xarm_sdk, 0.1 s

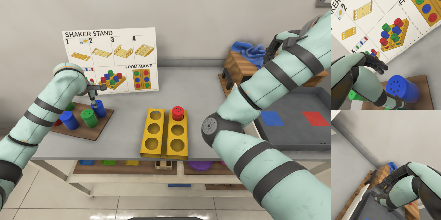R 513 -290 1133, 14 -1 -99, 99 -5 14, 12, tips 13 27 104, 17 52 106, 3 52 105. L 581 290 924, 0 0 -100, -94 -33 0, 63, tips 13 -1 104, 18 -77 106, 4 -77 105. Base. Head 0 42. Camera 141 1 1367, 65 0 -76, 0 -100 0
right.set_servo_cartesian([513.4, -290.5, 1132.9, 172.2, 0.3, 86.8])
right.set_gripper_position(131)
right.move_thumb(13.0, 26.8, 104.2)
right.move_index(17.4, 52.1, 105.6)
right.move_middle(3.2, 51.6, 105.2)
left.set_servo_cartesian([580.8, 289.6, 924.0, 179.9, 0.0, -70.8])
left.set_gripper_position(668)
left.move_thumb(12.9, -1.2, 104.4)
left.move_index(17.7, -77.2, 105.7)
left.move_middle(3.9, -77.2, 105.3)
base.move(0.0, 0.0, 0.0)
head.move(-0.1, 42.0)

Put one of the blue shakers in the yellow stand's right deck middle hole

right.set_servo_cartesian([513.4, -290.9, 1132.8, 172.2, 0.3, 86.8])
right.set_gripper_position(134)
right.move_thumb(13.0, 26.2, 104.0)
right.move_index(17.4, 52.1, 104.8)
right.move_middle(3.1, 52.1, 105.1)
left.set_servo_cartesian([581.2, 291.6, 922.1, 180.0, 0.2, -70.8])
left.set_gripper_position(669)
left.move_thumb(13.0, -1.1, 104.4)
left.move_index(17.7, -77.1, 105.8)
left.move_middle(3.9, -77.0, 105.3)
base.move(-0.1, 0.0, 0.0)
